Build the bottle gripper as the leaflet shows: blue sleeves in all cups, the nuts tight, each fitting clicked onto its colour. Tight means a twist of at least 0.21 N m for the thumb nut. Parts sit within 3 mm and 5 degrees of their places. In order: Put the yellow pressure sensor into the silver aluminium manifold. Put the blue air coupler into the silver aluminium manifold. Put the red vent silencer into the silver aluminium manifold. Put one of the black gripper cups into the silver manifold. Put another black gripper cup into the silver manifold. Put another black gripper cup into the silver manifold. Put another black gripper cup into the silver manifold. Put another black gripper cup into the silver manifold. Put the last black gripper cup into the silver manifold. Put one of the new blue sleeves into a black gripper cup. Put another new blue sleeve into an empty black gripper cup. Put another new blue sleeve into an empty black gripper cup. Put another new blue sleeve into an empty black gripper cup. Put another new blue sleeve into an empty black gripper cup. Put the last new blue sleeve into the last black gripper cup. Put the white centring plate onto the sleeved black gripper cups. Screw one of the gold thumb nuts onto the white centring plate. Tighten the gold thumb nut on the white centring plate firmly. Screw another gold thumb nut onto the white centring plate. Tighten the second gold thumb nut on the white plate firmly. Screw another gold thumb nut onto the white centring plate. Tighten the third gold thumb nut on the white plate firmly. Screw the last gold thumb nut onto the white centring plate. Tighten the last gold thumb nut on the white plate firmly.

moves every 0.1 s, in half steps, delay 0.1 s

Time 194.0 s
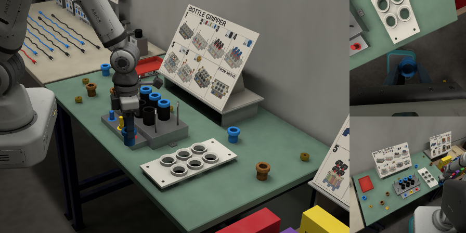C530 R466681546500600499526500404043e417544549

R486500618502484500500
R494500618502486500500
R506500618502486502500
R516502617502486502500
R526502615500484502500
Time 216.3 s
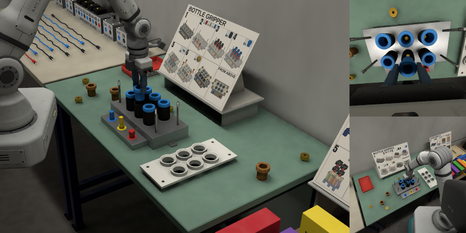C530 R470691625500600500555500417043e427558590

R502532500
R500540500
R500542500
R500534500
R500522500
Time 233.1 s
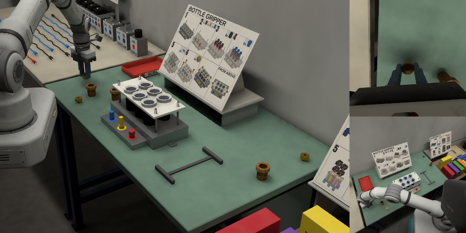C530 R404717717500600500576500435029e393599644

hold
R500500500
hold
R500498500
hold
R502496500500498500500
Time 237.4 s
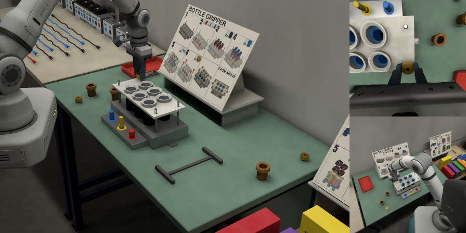C530 R467693663500600500441500581029e425570610

R500502500500548500500
R500502500500598500500
R500502498500626500500
R500502498500628500500
R500502498500628500500
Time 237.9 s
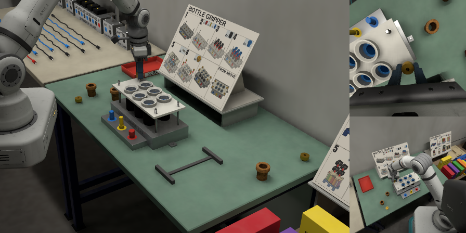C530 R467694663500600500501500600029e425570610

R500502498500628500500
R500502498500628500500
R498502498500628500500
R498502498500628500500
R498502498500628500500
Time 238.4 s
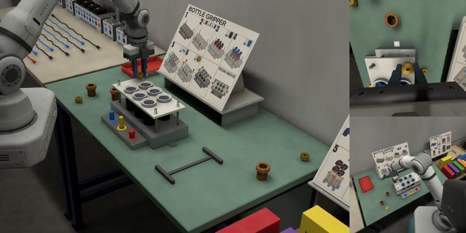C530 R467694663500600500590500543029e425570610

R498502498500628500500
R498502498500628502500
R496502499500628500500
R496502499500628500500
R496502499500628502500
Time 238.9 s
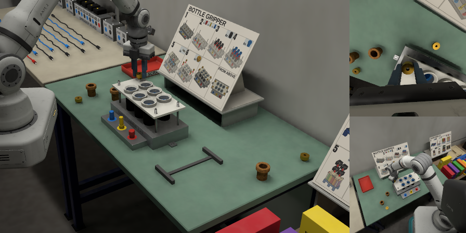C530 R467694663500600500579500439029e425570610

R496502499500628502500
R496502501500628502500
R496502501500628502500
R496502501500628500500
R496502501500628500500
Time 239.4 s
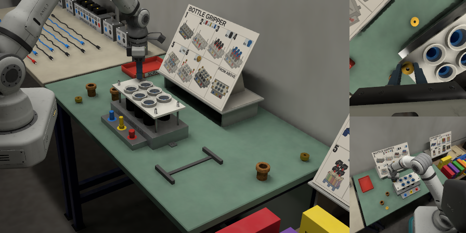C530 R467694663500600500480500402029e425570611

R498502500502628500500
R498502500502628500500
R498502500502628500500
R498502500500628500500
R498502500500628500500
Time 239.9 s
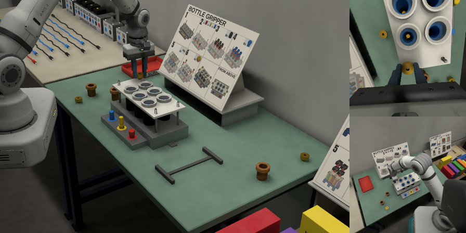C530 R467694663500600500404500474029e425570611

R500502500502618500500
R500502500502578500500
R500502500500534500500
hold
hold
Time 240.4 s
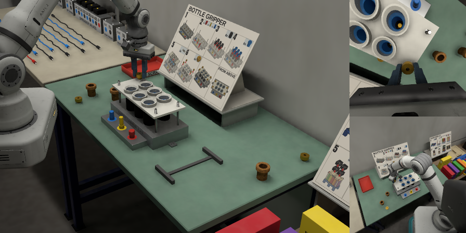C530 R467694663500600500408500540029e425570610

R500502500500500500514
R500502500500500500509
hold
hold
R498500500500492500500
R498500500500452500500
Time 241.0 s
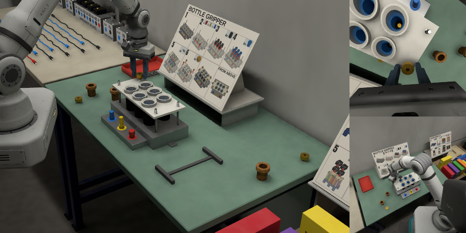C530 R467694663500600500408500540038e425570611

R498500498500406500500
R500498498500380500500
R500498500500374500500
R500498500500374500500
R500500500500374500500
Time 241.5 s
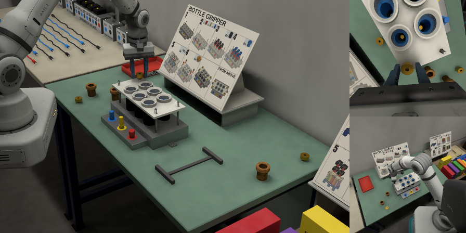C530 R467694663500600500410500456038e425570611

R500500500500374500500
R500500500500374500500
R500498500500372500500
R500498500500372500500
R500498500500374500500
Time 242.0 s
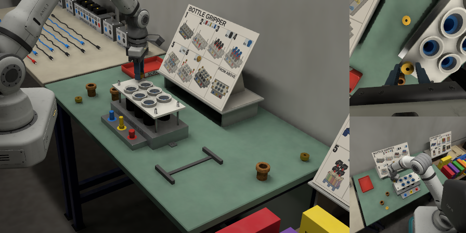C530 R467694663500600500500500400038e425570610

R500500500500374500500
R500500500500374500500
R500500500500374500500
R500498500500374500500
R500498500500374500500
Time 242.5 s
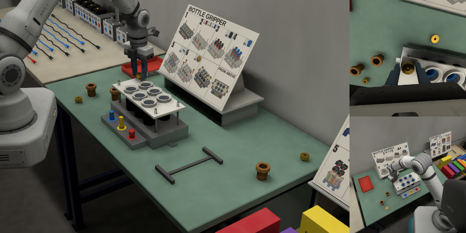C530 R467694663500600500589500455038e425570610

R500498500500374500500
R500500498500374498500
R500500498500374498500
R498500500500374500500
R500498500500374500500
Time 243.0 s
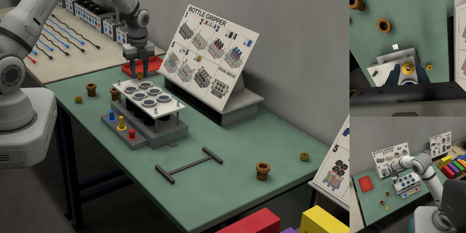C530 R467694663500600500580500560038e425570610

R500498500500374500500
R500498500500374500500
R500500500500372500500
R500500500500372500500
R500500500500382500463
